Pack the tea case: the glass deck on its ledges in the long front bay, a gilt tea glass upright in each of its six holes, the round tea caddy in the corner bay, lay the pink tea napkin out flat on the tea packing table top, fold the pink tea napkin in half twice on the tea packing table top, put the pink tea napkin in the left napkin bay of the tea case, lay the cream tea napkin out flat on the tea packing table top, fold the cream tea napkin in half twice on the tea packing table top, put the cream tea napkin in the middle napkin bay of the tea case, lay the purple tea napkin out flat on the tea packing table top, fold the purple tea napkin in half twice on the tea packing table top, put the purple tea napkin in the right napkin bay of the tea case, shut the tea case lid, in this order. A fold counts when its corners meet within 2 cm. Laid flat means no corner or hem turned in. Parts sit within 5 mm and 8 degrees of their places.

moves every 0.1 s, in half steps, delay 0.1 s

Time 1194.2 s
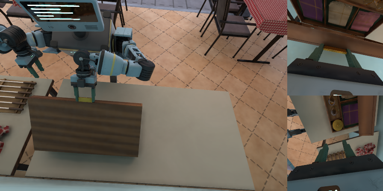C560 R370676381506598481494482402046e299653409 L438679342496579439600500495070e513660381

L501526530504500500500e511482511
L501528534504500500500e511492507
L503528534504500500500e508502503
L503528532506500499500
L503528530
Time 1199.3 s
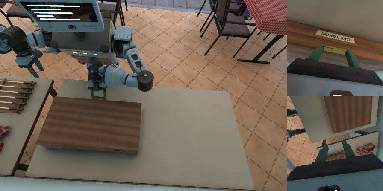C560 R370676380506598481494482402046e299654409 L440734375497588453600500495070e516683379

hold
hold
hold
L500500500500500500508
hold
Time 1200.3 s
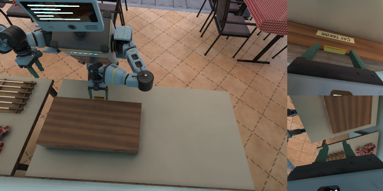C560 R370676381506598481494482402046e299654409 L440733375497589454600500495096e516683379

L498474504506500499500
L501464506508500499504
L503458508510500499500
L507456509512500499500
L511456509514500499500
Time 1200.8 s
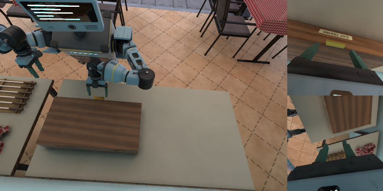C560 R370676381506598481494482402046e299653409 L441723377498592462600500494100e517677380

L513456511514500499500
L517454511514500499500
L517454511514500499500
L517456511514500499500
L517458513514500499500
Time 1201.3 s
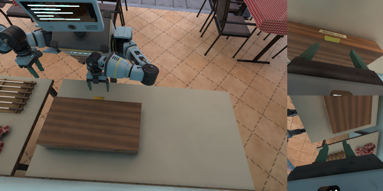C560 R370676381506598481494482402046e299654409 L445711381498597475600500494100e521671383

L519456512514500499500
L517458513512500499500e515472515
L515462511512500499500e516462519
L511468509510500499500e513466517
L506480505506500499500e509478511
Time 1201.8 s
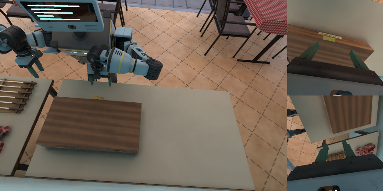C560 R370676381506598481494482402046e299654409 L449700384499599486600500494100e525663387

L504488502504500500500e504490506
Le500496502
hold
hold
hold
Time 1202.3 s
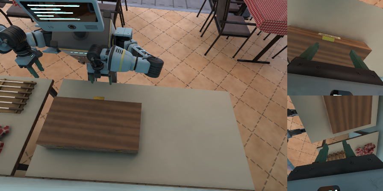C560 R370676381506598481494482402046e299653409 L450698384499599487600500494100e525661388

hold
hold
hold
hold
hold
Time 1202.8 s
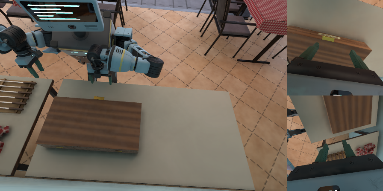C560 R370676381506598481494482402046e299653409 L450698384499599487600500494100e525661388

done
